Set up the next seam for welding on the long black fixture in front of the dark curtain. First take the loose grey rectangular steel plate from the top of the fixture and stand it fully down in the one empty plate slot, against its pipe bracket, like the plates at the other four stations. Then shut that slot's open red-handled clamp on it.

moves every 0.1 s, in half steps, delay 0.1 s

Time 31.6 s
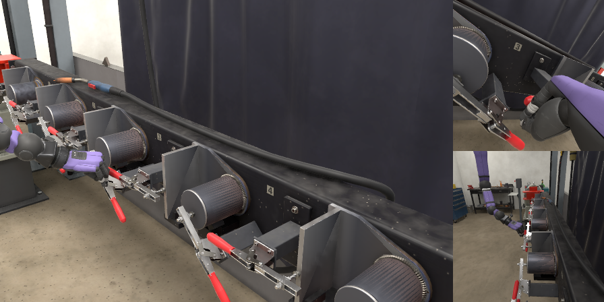C523 R408643547530589535593465510000t514541623i521547618m504544621r487552620l473553607e310554532

R513496511500500500500m499507502 B501500500
R513496511t501503499i500506502m499508502r500501500l500501500
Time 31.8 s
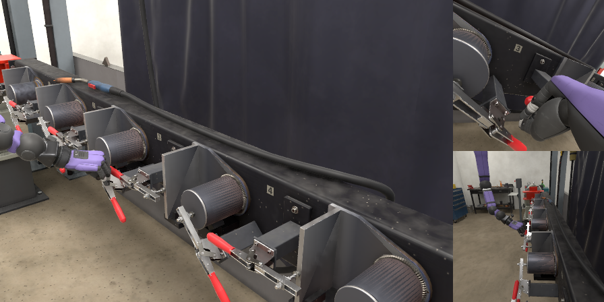C523 R408643547530589535593465509000t514540623i521547618m504544621r487552620l473553607e310554532

R516496510498496501500t501501499i500507502m499508502r500503500l500503501
Rt501500499i500507502m500509502l500504501
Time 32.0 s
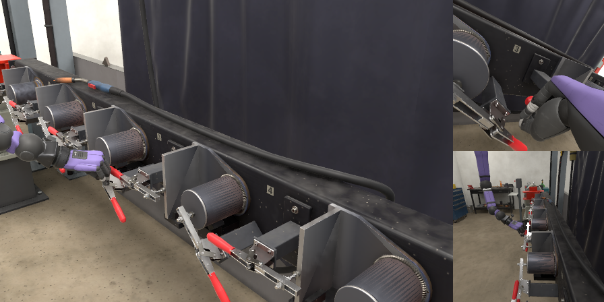C523 R408643548531588535593464507000t514540623i521549619m504545620r487552620l473554607e310554533

Ri501507502m499510502r500503500
R517498507i501508502m499513503
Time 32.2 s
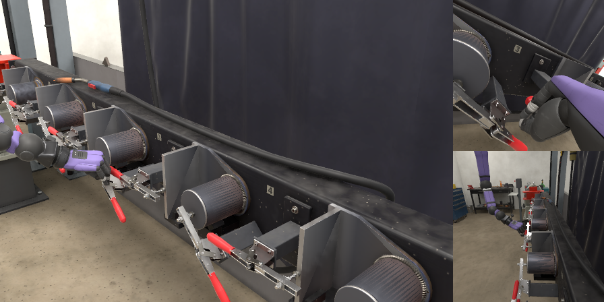C523 R408643548531588535593464508000t514540622i521549619m504545620r487555620l472557607e310554533

R517496507i501509502m499515504
R516496505i501510502m500516505
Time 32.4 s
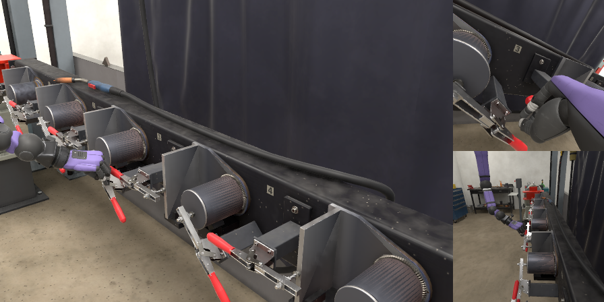C523 R407643548531588535593464508000t515540622i521550620m504546619r487556620l472557608e309554533

R518496504i501511503m500517506
R518496504m501517506
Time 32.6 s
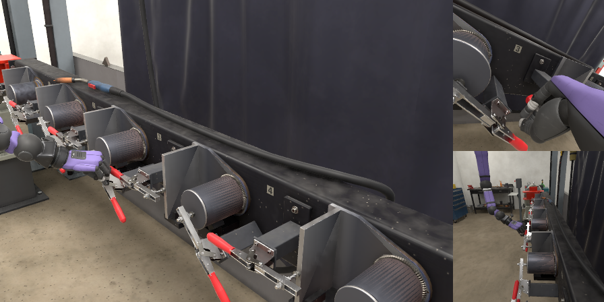C523 R407643548531588535593464508000t514540622i521551619m504549619r487556620l472557608e309554534

R518496504i500511503m501517505
R517494502m502516505
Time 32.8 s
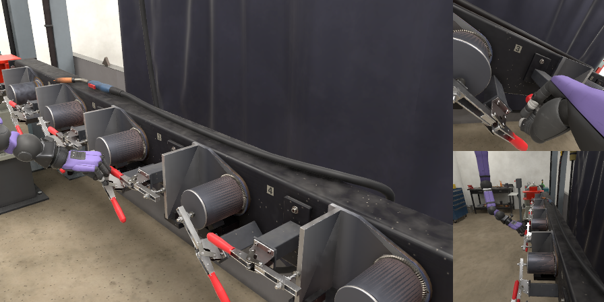C523 R406643547531588535593464508000t515540622i521554620m504552621r487556620l472557608e309554534

R517494502i500509502
R517494502m501515505
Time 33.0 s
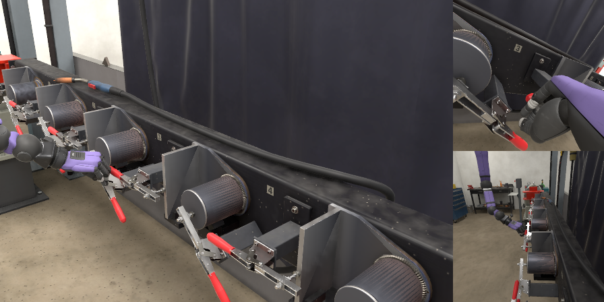C523 R406643547531588535593465508000t515540622i521556621m504554622r487556620l472557608e309554534

R515494503i500506501m501514504
R509494495t500489500i500516503m502527502r501507500l499512500
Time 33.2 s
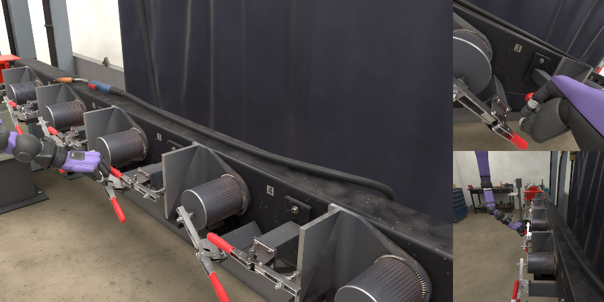C523 R406643547531588535593465508000t515540622i521556621m505555623r487556620l472557608e310554535

R493492483t500485500i499523503m502527501r501512500l500513500
R482478469495500503500i499523502m501527500l499511500
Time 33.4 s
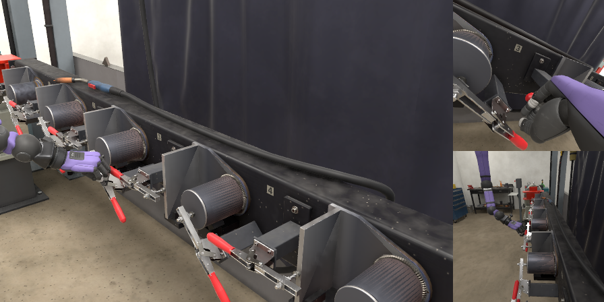C523 R405643546531588535593464508012t515536622i521563623m505563623r487559620l472563608e310554537

R478456462492506506500i499516500m501522498r500509500l501505500
R478436462491512509500m499507498l500503500
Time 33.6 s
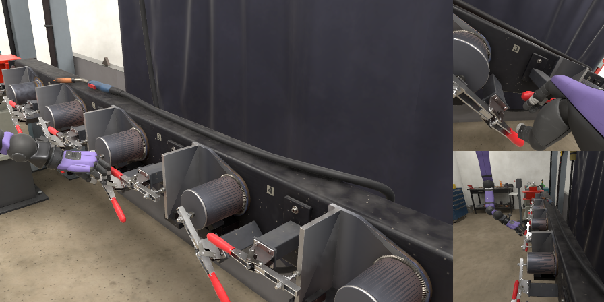C523 R403640543530589533593465508038t515527622i520577624m506582624r488567620l472570608e308552544

R487426466496516509500i501495500m498490500l501502500
R496422471497516508500i501489500m498485501
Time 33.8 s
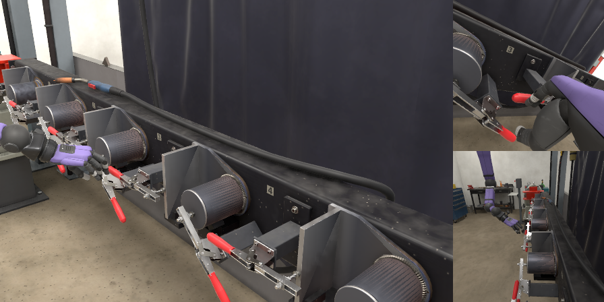C523 R401635540529591530595468505044t515526622i520582624m506588622r488570620l472571608e306551547

R498422474498518505500i501489499m499486500
R498432479498516505500
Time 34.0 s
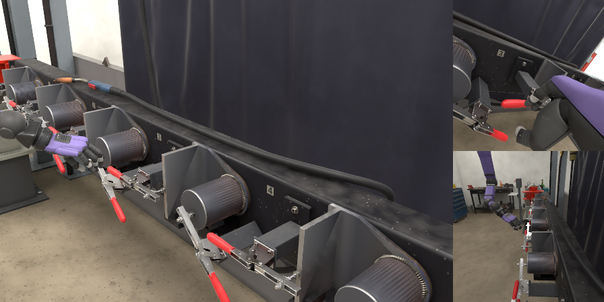C523 R401627536528592528596471500037t515525622i521576624m504578623r488571620l473572608e302549552

R499450485498512505500
R501470488
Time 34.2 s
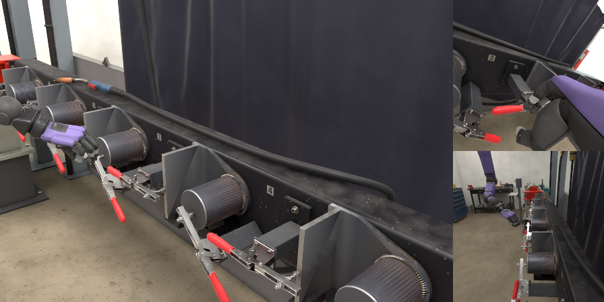C523 R400619534528593526596473494031t515525622i521571623m504572623r488571620l473572608e298546554

R498488496500502500500m500499500
hold
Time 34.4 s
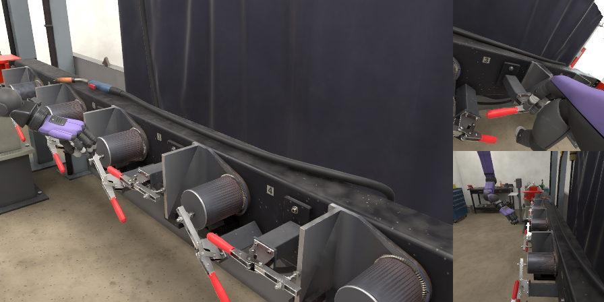C523 R400616533527593524596474492030t515525622i521570623m504571623r488571620l473572608e296546554

hold
hold
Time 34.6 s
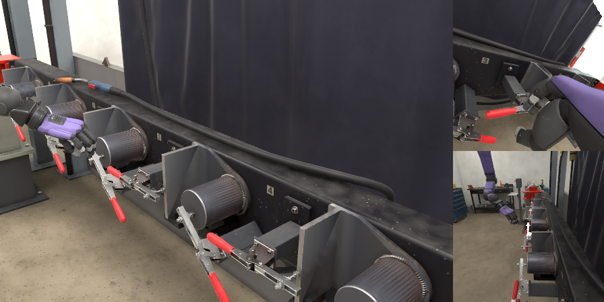C523 R400615532528593524596474491030t515525622i521570623m504570623r488571620l473572608e296545555

hold
hold
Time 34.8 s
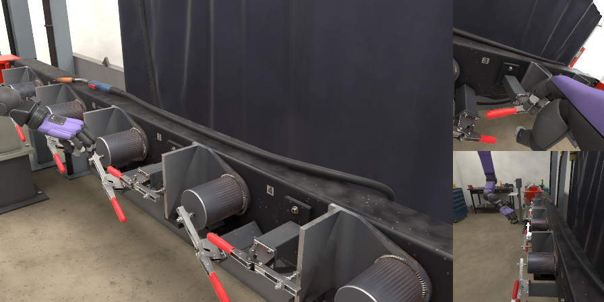C523 R400615532528593524596474492030t515525622i521570623m504570623r488571620l473572608e296545555

hold
hold
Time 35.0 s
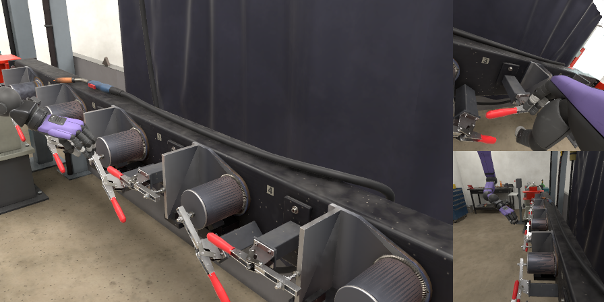C523 R400615532528593524596474492030t515525622i521570623m504570623r488571620l473572608e297545555

hold
hold
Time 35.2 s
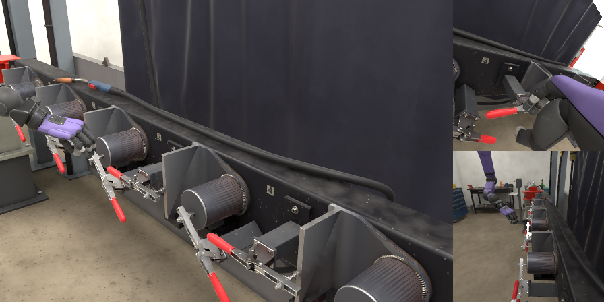C523 R400615532528593524596474492030t515525622i521570623m504570623r488571620l473572608e297545555

done
